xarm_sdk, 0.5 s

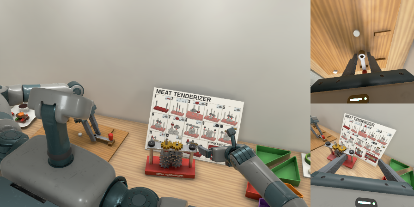R 608 -272 228, 65 53 -54, 63 -78 0, 128. L 602 336 32, 4 -34 -94, 99 15 -1, 40. Base. Camera -460 -565 1169, 73 39 -57, 49 -87 2
right.set_servo_cartesian([608.5, -272.4, 227.9, 180.0, -57.0, 39.0])
right.set_gripper_position(850)
left.set_servo_cartesian([602.0, 336.3, 31.6, -179.7, 20.0, 98.5])
left.set_gripper_position(263)
base.move(0.0, 0.0, 0.0)

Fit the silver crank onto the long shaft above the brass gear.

right.set_servo_cartesian([608.3, -272.2, 228.0, 180.1, -57.0, 39.0])
left.set_servo_cartesian([601.6, 335.9, 30.0, -180.2, 20.0, 97.8])
left.set_gripper_position(0)
